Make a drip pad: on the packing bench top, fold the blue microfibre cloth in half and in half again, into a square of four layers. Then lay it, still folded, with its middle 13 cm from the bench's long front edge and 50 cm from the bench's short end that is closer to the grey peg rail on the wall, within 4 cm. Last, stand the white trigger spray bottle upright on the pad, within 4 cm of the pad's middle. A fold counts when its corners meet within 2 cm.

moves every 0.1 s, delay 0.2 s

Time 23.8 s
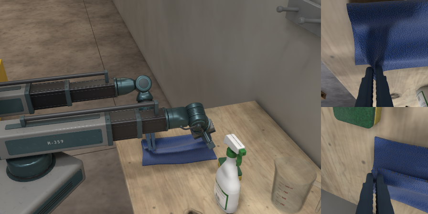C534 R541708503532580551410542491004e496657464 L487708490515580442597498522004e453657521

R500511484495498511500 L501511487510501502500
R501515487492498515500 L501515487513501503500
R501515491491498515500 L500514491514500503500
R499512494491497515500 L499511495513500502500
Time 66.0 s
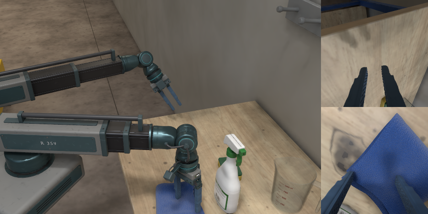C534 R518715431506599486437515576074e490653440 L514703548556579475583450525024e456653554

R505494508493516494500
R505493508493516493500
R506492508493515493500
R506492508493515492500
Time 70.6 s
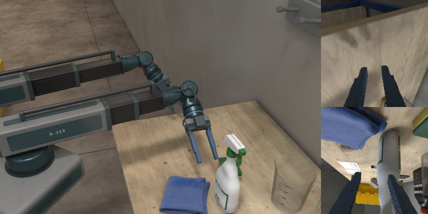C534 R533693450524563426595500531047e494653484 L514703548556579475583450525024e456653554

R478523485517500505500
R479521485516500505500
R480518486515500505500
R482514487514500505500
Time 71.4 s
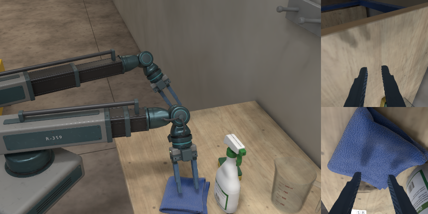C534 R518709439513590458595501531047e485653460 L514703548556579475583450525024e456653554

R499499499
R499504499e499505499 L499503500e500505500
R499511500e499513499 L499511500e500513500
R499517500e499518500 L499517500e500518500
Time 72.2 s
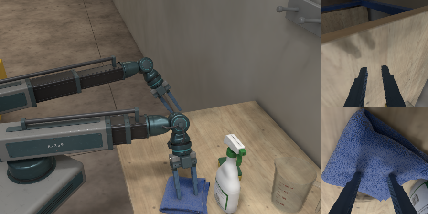C534 R518718439513590458595501531047e485661460 L514711548556579475583449525024e456661554

hold
hold
R493499494
R487499489
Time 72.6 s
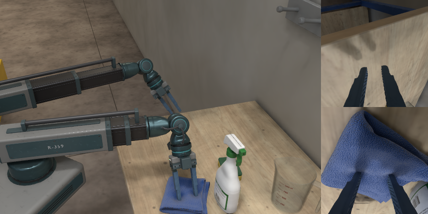C534 R518718439513590458595501531047e486661460 L514711548556579475583449525024e456661554

R483499485 L499499499
R483499484
R483499484
R484499486
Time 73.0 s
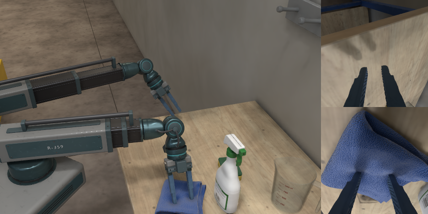C534 R513718434514590458595500532047e480661456 L514711548556579475583450525024e456661554

R489499490
hold
hold
hold
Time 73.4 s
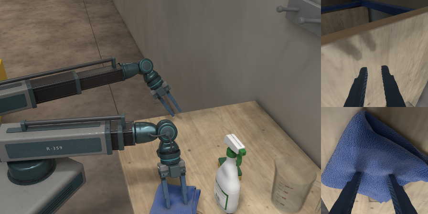C534 R509718430513590458595500532047e476661453 L514711548556579475583450525024e456661554

R498497498 L499496500
R498490498e500491499 L499490500e500491500
R498482499e500483499 L499482499e501483500
R499478499e500480500 L499478499e501480500
R499480500e500482500 L499481500e500482500
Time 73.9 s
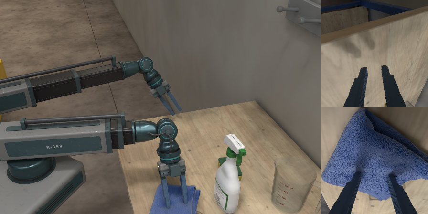C534 R509714430513590458595501531047e476658453 L514707548556579475583450525024e456658554

R499488500e499490500 L499489500e500490500
hold
hold
hold
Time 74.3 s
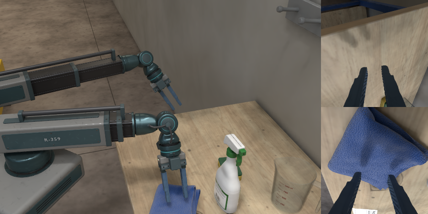C534 R509709430513590458595501531047e476653453 L514703548556579475583450524024e456653554

L498498500
hold
R505494506496500498500
R516487514490500496500
R523482519486500496500
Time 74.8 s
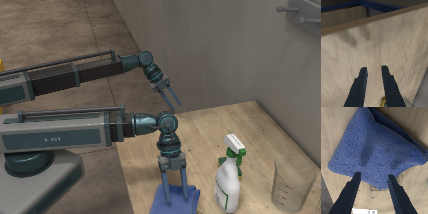C534 R509709430513590457595501531047e477653455 L514703548556579475583449525024e456653554

R525478521484500495500
R526475522484500494500
R526473522484500495500
R526471522483500495500
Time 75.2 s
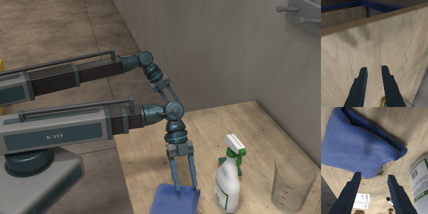C534 R520702439519577440595501531047e485653471 L514703548556579475583449525024e456653554

R526470522484500494500
R526468522484500494500
R526467522484500495500
R525467520484500495500
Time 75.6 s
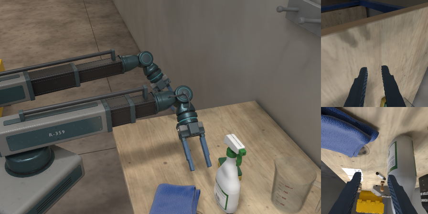C534 R532690449525558423595500531047e494653489 L514703548556579475583449525024e456653554

R523467519485500495500
R514477513490500497500
R505489504
R499496499
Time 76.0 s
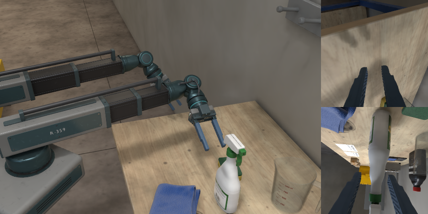C534 R543677459529538412595500531047e503653502 L514703548556579475583449525024e456653554

hold
hold
R501498492
R504498480
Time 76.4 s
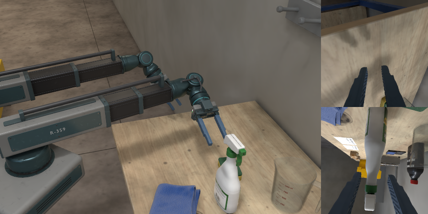C534 R543676459529536411595500531047e503653502 L514703548556579475583449525024e456653554

R506498471
R507498468
R508497467
R509497467
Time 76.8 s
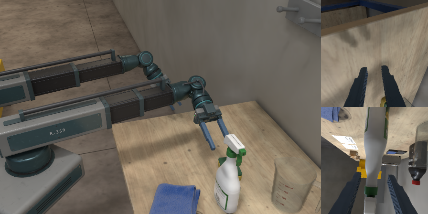C534 R546676450529536411595500531047e506653493 L514703548556579475583449525024e456653554

R508498469500499500500
R507498472
R504497481
hold
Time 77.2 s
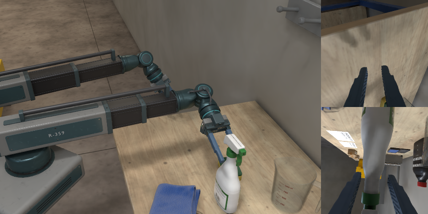C534 R551676436529536411595500531047e509653481 L514703548556579475583449525024e456653554

hold
R498498500
hold
R499498499500500500460
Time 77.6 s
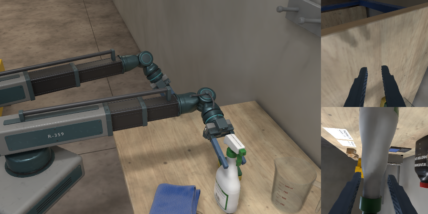C534 R552676433529536411595500532047e509653480 L514703548556579475583449525024e456653554

R499498500500500500460
R498498500500500500460
R498498500
R498498500500500499460
R499498500
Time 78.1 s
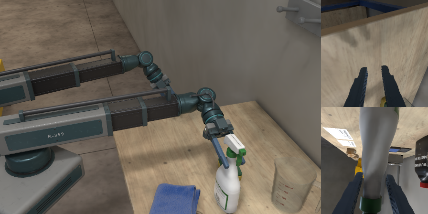C534 R551676433529536411595501532030e509653480 L514703548556579475583449525024e456653554

hold
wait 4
R499497500 L499497500
R499491500e501493500 L499492500e501493500
R498483499e501485500 L499483500e501485500
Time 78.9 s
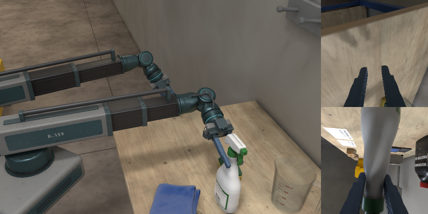C534 R552676433529536411595500532030e509653480 L514703548556579475583449525024e456653554

R497475499e501480500 L498476499e500480500
R497471500e501478502 L497473499e499478500
R498473501e501478502 L498476500e501478500
R498480500e502483501 L499482500e502483500
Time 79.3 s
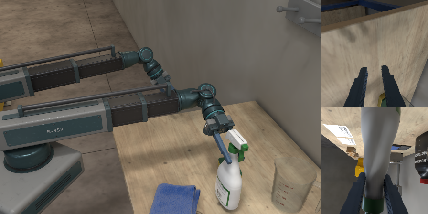C534 R552669432530536411595500532030e509645480 L514696548556579475583449525024e456645554

Re502492500 L499491499e502492500
hold
hold
L498498500
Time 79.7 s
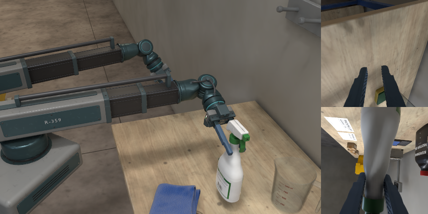C534 R552663433530536411595500532030e509640480 L514690548556579475583450524024e456640554

R498496500
R496496500
R485497499
R472497497
R463496496
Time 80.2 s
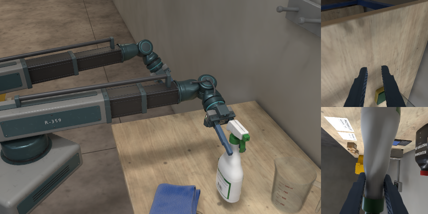C534 R551663433530536411595500532030e507640479 L514690548556579475583450525024e456640554

R459496495
R457497495
R455497495
R456497495500501500500
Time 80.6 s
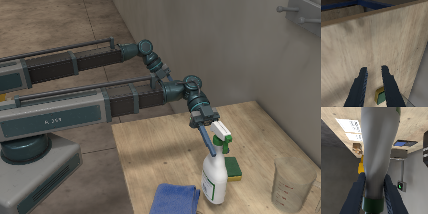C534 R535663430530536411595500532030e490640477 L514690548556579475583450525024e456640554

R458497495
R463497495
R468497496
R481497498
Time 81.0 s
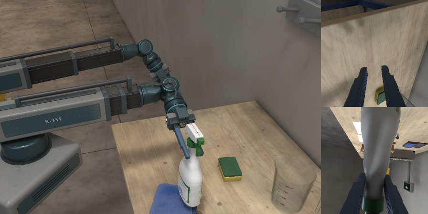C534 R517663428529536411595500531030e473640474 L514690548556579475583450525024e456640554

hold
R499498500
hold
hold
